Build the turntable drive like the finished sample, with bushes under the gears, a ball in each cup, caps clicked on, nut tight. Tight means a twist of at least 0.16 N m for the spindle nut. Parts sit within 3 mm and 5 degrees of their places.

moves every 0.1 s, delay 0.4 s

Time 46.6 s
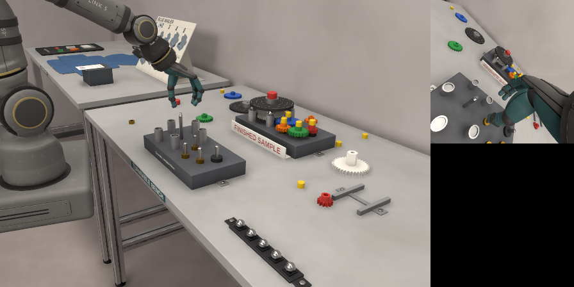C523 R476573498501600501589499546041t513512605i518566605m504566606e395495441

R462508548501487500500
R462511548501487500500
R463513549500488500500
R463513549500488501500
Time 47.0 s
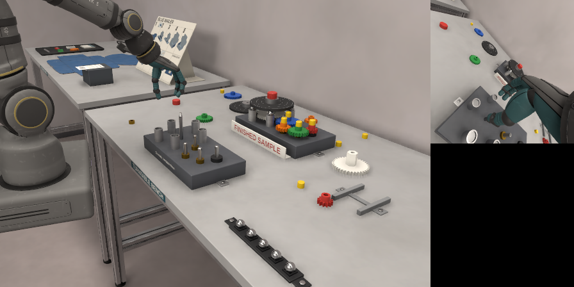C523 R463573513500600500583500555041t513512605i518566605m504566606e394495442

R464513550500488501500
R464514550500488501500
R463516549501489500500
R462517549501490500500
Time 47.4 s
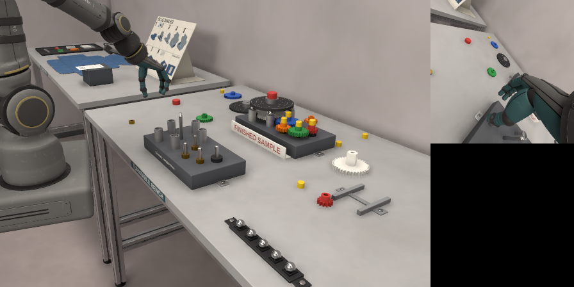C523 R451576528500600500575500566041t513512605i518566605m504566606e398495448

R464519548501491500500
R468522547501492500500
R474528540
R481534529501497500500
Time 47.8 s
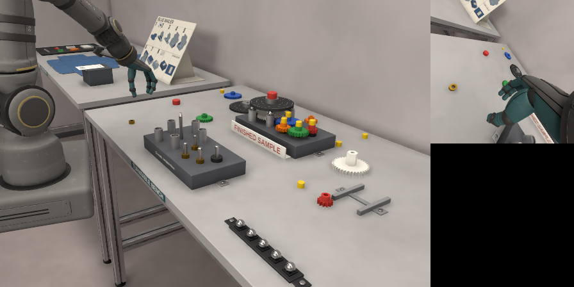C523 R439581544500600500566500575041t513512605i518566605m504566606e403496457

R489537517
R494535509
R498528504
R499520501
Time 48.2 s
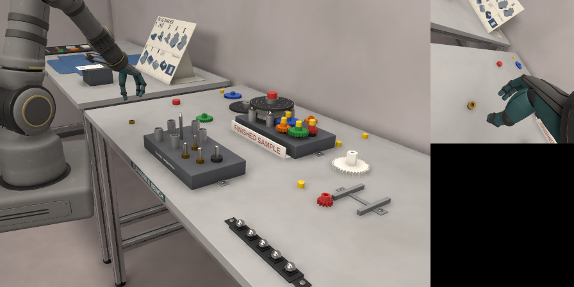C523 R429589558500600500561500579041t513512605i518566605m504566606e408500469

R499512499
hold
hold
R501500499
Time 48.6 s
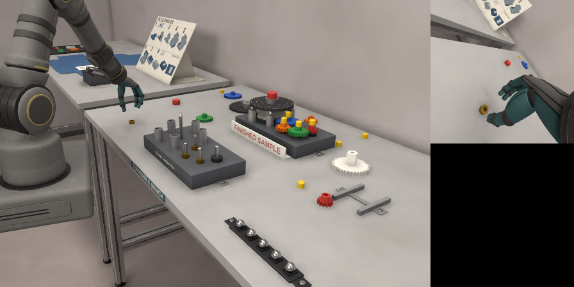C523 R428599560500600501561500579041t513512605i518566605m504566606e409503476

hold
hold
R501501500
R501503500
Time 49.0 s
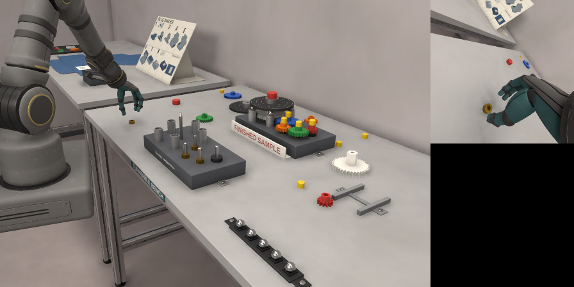C523 R427601560500600501561499579041t513512605i518566605m504566606e409504476

R501508500
R501511500500499501500
R501515500
R501516500e497506511
R501516500
R500513500
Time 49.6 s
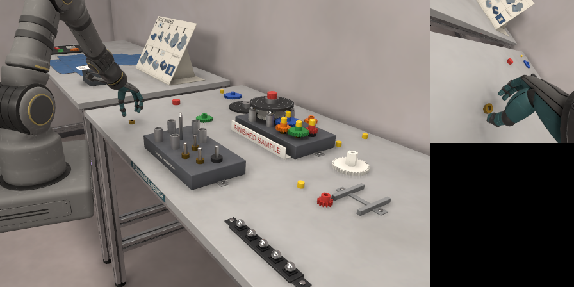C523 R427603560500600501561499579041t513512605i518566605m504566606e409504478

R501510499
R500507499
hold
hold
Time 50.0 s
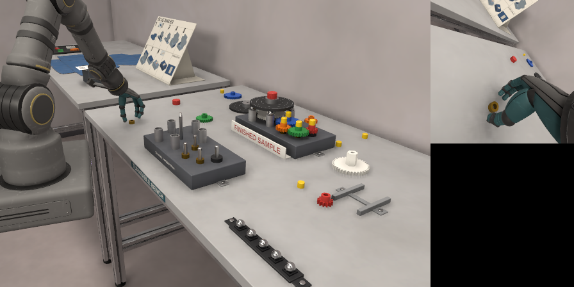C523 R428608561499600501560500580041t513512605i518566605m504566606e408506481

hold
hold
Rt500506500i500495500m500495500
hold
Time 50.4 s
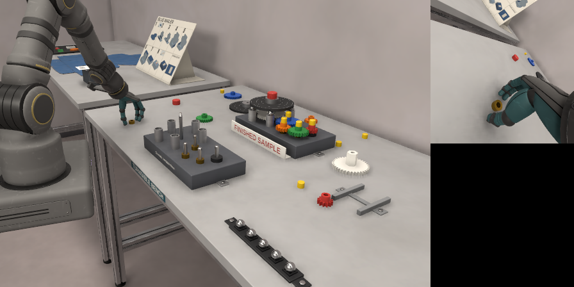C523 R427610561499600501560500580041t513512605i518566605m504566606e408507482

Rt500506500i500495500m500495500
Rt500506500i500495500m500494500
Rt500506500i500495500m500495500
Rt500506500i500495500m500494500
Rt500506499i500495500m500494500
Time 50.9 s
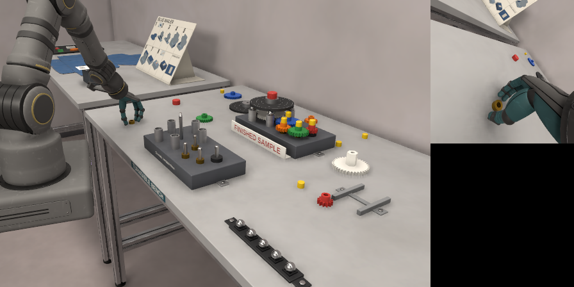C523 R427610561499600501560500580031t513517605i518562605m504561605e408507482

Rt500506499i500495500m500494500
Rt500506500i500495500m500494500
Rt499500500i500495500m500499500
R501499499t500503499i500498499m500498499
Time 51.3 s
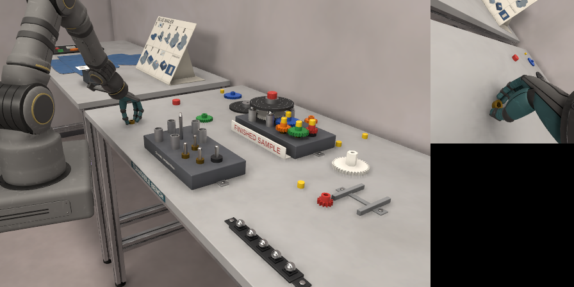C523 R427610561499600501560500580019t513524605i518556605m504554606e408507482

R501496499t500508497i500496498m500497498
R501490500t501514495i500494497m500495497
R501481500t501513496m500496498
R501474501500500500500i499493498
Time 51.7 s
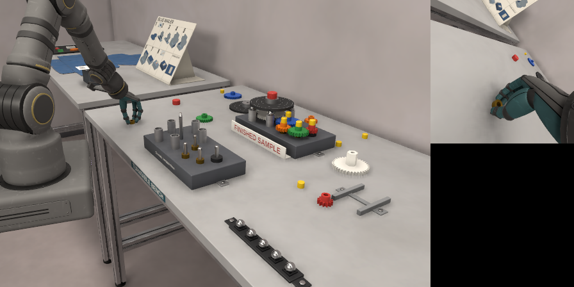C523 R427610561499600501560500580015t513525605i518552606m504552606e408507482

R500466500t500511497
R501460499500502500500t500508498i499495499
R503452496500503500500
R508448491500505500500m500496499
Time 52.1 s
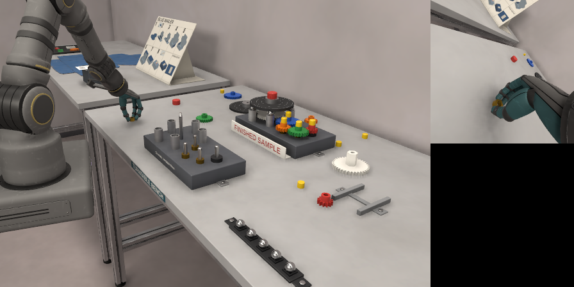C523 R427605561499600501560500580012t513527604i518552605m504552605e408505480

R514447483499507500500t500509497
R520451475499509500500
R527459466499510500500t501511497i500493498
R531470460500510500500t501512496i500492497m500495498
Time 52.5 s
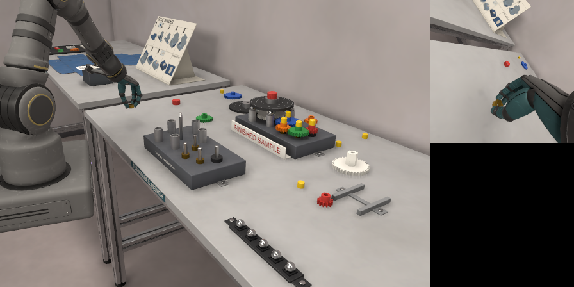C523 R428592560500600501562500578013t513526604i518552605m503552605e408501472

R534480456500510500500t501513496
R535488454500511500500
R535491454500511500500t500511497i499494498
R535492453500512500500t501512496i499493498m501495498
